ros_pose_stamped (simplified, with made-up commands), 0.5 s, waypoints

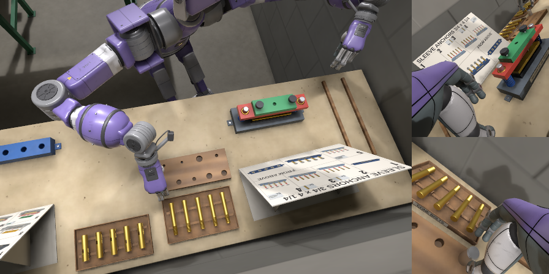R 504 -372 81, 0 -1 -100, 94 -35 0, 41, tips 15 19 124, 24 75 125, 6 75 125, -10 40 66. L 491 388 172, 12 -16 -98, -58 79 -20, 46, tips 15 -16 124, 23 -78 125, 7 -77 126, -10 -40 66. Base. Camera 657 -340 920, -23 21 -95, 56 82 4
right_pose: {position: {x: 0.5041, y: -0.3720, z: 0.0814}, orientation: {x: 0.820, y: 0.572, z: -0.003, w: 0.002}}
right_gripper: {position: 0.0415}
right_thumb: {thumb_x: 0.0154, thumb_y: 0.0187, thumb_z: 0.1239}
right_index: {index_x: 0.0237, index_y: 0.0750, index_z: 0.1251}
right_middle: {middle_x: 0.0063, middle_y: 0.0753, middle_z: 0.1251}
right_ring: {ring_x: -0.0099, ring_y: 0.0401, ring_z: 0.0658}
left_pose: {position: {x: 0.4911, y: 0.3884, z: 0.1719}, orientation: {x: -0.309, y: 0.946, z: -0.097, w: 0.029}}
left_gripper: {position: 0.0461}
left_thumb: {thumb_x: 0.0151, thumb_y: -0.0164, thumb_z: 0.1241}
left_index: {index_x: 0.0233, index_y: -0.0776, index_z: 0.1254}
left_middle: {middle_x: 0.0066, middle_y: -0.0775, middle_z: 0.1255}
left_ring: {ring_x: -0.0100, ring_y: -0.0402, ring_z: 0.0661}
base: {forward: 0.0000, left: 0.0000, turn_left: 0.000}

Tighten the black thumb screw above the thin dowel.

right_pose: {position: {x: 0.5041, y: -0.3721, z: 0.0814}, orientation: {x: 0.820, y: 0.572, z: -0.003, w: 0.002}}
right_gripper: {position: 0.0417}
right_thumb: {thumb_x: 0.0155, thumb_y: 0.0187, thumb_z: 0.1239}
right_index: {index_x: 0.0240, index_y: 0.0753, index_z: 0.1251}
right_ring: {ring_x: -0.0099, ring_y: 0.0402, ring_z: 0.0650}
left_pose: {position: {x: 0.4966, y: 0.3362, z: 0.1756}, orientation: {x: -0.562, y: 0.825, z: -0.058, w: 0.017}}
left_gripper: {position: 0.0462}
left_thumb: {thumb_x: 0.0154, thumb_y: -0.0167, thumb_z: 0.1241}
left_index: {index_x: 0.0233, index_y: -0.0766, index_z: 0.1254}
left_middle: {middle_x: 0.0066, middle_y: -0.0768, middle_z: 0.1251}
left_ring: {ring_x: -0.0099, ring_y: -0.0402, ring_z: 0.0662}
base: {forward: 0.0001, left: 0.0001, turn_left: 0.000}
